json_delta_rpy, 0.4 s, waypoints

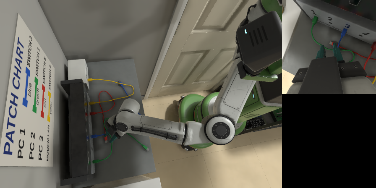R 838 322 78, 36 37 -86, 72 -69 1, 29. Base. Camera 779 457 919, -9 -41 -91, -99 -4 12

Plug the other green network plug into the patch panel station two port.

{"arm": {"position": {"x": -42.6, "y": 6.3, "z": -5.0}, "rotation": {"roll": 0.0, "pitch": 0.4, "yaw": 25.8}}, "base": {"forward": -0.1, "left": 0.0, "turn_left": 0.0}}
